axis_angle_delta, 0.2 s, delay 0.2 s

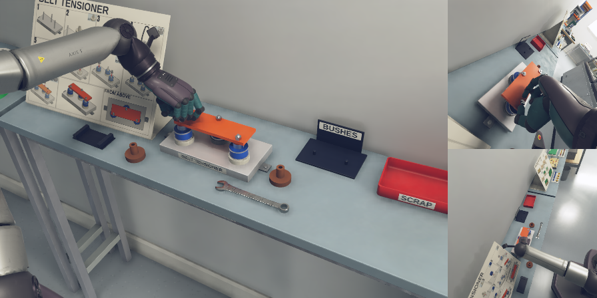R 619 78 960, 0 0 -100, 23 -97 0, 9, tips 17 30 106, 18 64 108, 7 44 65, -10 42 58, -22 41 51. Base. Camera -100 -523 1641, 64 43 -64, 52 -85 -6

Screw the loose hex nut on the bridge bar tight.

position: 0.1 -0.2 -0.1; rotation: 0.00 0.00 1.00 54.9; gripper: 0.9; thumb: 0.0 0.0 0.0; index: 0.0 0.1 0.0; middle: -0.1 0.0 0.8; ring: 0.0 -0.1 0.7; little: 0.1 -0.2 0.7
base: 0.0 0.0 0.0
